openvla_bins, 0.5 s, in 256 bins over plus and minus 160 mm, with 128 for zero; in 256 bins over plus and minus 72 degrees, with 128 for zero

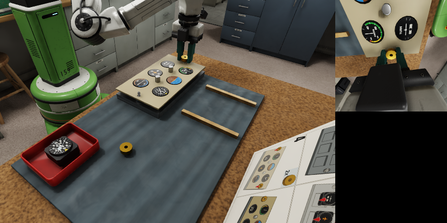R 64 -198 771, -3 75 67, -88 -34 34, 28. Camera 421, 4 -75 -66

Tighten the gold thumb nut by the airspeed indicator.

128 128 128 128 128 128 120
